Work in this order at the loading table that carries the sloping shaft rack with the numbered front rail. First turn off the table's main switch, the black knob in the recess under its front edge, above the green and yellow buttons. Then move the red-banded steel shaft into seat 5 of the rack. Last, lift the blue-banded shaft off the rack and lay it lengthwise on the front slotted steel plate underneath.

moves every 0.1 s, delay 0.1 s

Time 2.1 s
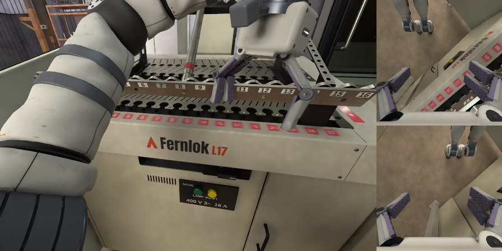C528 R588529226487599490443500582120e583497170 L525528316485598491442499581118e472497329

R500504505501501501500 L501504500498501500491
R499507511502501502495 L501504499498501500471
R496514520503503503500 L501503496
R493520528505504503490 L500502493499501499460
R491527536506506505500 L499502490499501500460
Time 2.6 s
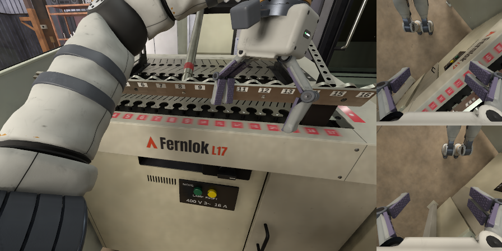C528 R588531229484598493444497583120e583498172 L525529315484598490442499581119e472497329

R489531541507508506490 L498501489499501500460
R487533544508509507500 L498500490499500500466e500502501
R483534545509509508494 L498500490e500502501
R479533544509509510500 L498500493e501502501
R477532544509510511495 L499500495
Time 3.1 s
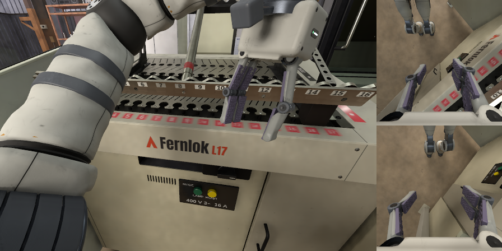C528 R581547250473596507458482589098e587502180 L524529310485598490442500582059e472497329

R475530544508510512500e509518518
R473529545508511513494e509520519
R470527544508512514500e508521519
R468526542507512515494e507522517
R466524539507512516500
